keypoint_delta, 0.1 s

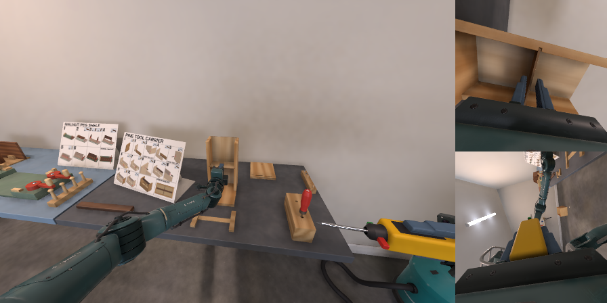R 328 268 196, -98 0 21, 0 100 0, 42. L -29 419 676, 15 0 99, 0 -100 0, 20. Base. Head 11 26. Camera 569, 0 44 90, 100 0 0

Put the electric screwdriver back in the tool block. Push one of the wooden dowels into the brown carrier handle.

R500500500500509500500489500 L499500500500465500500535500 B500500500
